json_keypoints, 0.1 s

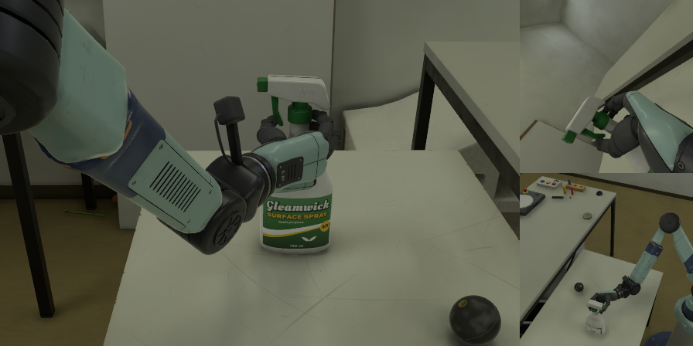R 555 -139 927, 71 71 0, 71 -71 -3, 41, tips 13 19 124, 24 75 125, 6 74 125, -10 40 60, -21 40 54. Camera -34 -636 1268, 64 60 -48, 69 -72 1
{"arm": {"points": [470.3, -224.0, 927.3, 533.7, -117.7, 928.3, 576.6, -160.5, 926.5], "thumb": [13.3, 19.1, 124.2], "index": [23.6, 75.4, 125.2], "middle": [6.1, 74.1, 124.8], "ring": [-9.9, 39.8, 60.3], "little": [-20.8, 39.5, 54.4]}}

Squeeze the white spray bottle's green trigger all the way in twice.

{"arm": {"points": [471.7, -225.5, 927.3, 540.4, -124.4, 928.1, 572.6, -156.7, 926.6], "thumb": [19.2, 48.4, 116.2], "index": [21.7, 58.7, 122.2], "middle": [5.2, 58.8, 119.6], "ring": [-9.9, 40.8, 57.3], "little": [-20.8, 39.5, 52.4]}}
